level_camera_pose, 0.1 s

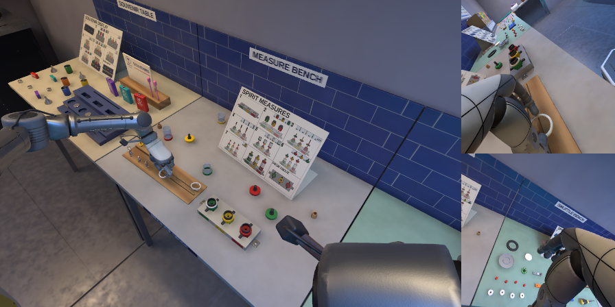R 182 392 116, 0 100 0, 86 0 50, 104, tips 9 -10 133, 25 112 135, 7 113 135, -11 113 131. L -267 851 715, 0 100 0, -77 0 63, 20, tips 15 -24 123, 17 -73 124, 7 -47 73, -11 -45 65. Base. Camera 892, 0 72 70, 100 -1 0
R545598279500600500586500550104t500500500i500500500m500500500r500500500 L433713429500600500423500563020t500500500i500500500m500500500r500500500 B500500500

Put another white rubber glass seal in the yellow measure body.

L433711429500600500423500563005t500497499i500504499r500499499
